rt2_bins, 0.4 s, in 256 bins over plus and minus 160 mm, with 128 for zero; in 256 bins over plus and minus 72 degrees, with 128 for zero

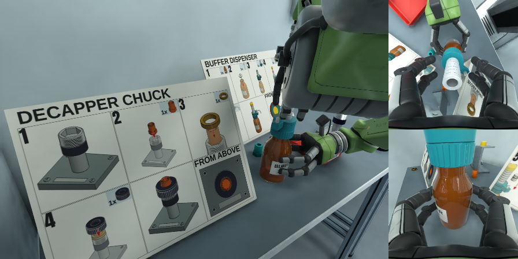R 373 -187 64, 45 87 -20, 89 -46 0, 61, tips 19 -39 146, 18 38 146, -18 38 146, -18 -39 145. L 373 -184 205, 0 1 -100, -74 67 0, 67, tips 19 41 146, 18 -42 146, -18 -41 146, -18 41 146. Base. Camera 95 292 402, 71 -52 -46, -58 -82 3

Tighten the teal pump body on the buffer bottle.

0 128 128 128 128 128 128 161 128 128 128 128 128 127 128 128 128 128 128 128 128 127 116 128 128 186 120 128 128 128 128 128 128 128 128 128 128 128 128 128 128 128
